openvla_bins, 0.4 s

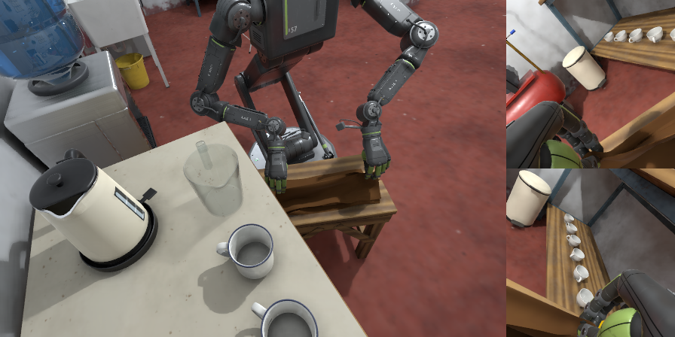R 103 73 955, 9 79 60, -8 61 -79, 0, tips 17 41 123, 21 55 126, 5 55 125, -12 48 121, -27 50 110. L 413 21 946, 13 73 67, -9 -67 74, 0, tips 13 -43 122, 22 -54 126, 4 -55 125, -12 -48 122, -28 -51 109. Camera 1375, -12 -64 -76

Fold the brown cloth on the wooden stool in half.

126 125 72 83 110 137 0 128 128 128 128 128 128 128 128 128 128 128 128 128 128 128 126 126 71 103 132 128 0 128 128 128 128 128 128 128 128 128 128 128 128 128 128 128
